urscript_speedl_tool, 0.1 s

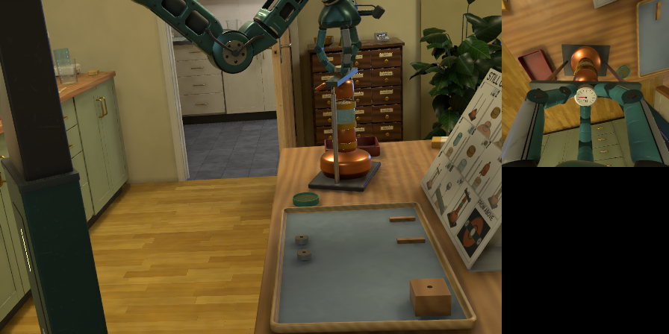R 197 205 1374, 0 100 0, -79 0 -61, 29, tips 0 -23 152, 21 12 152, -18 10 152. Base. Camera 484, -3 30 95, 100 9 0

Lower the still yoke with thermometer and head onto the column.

speedl(in_tool([-0.001, 0.004, 0.012, 0.00, 0.00, 0.00]), a=5)
rq_move(230)
set_thumb([0.000, 0.000, 0.000])
set_index([0.000, 0.000, 0.000])
set_middle([0.000, 0.000, 0.000])
set_base([0.000, 0.000, 0.00])
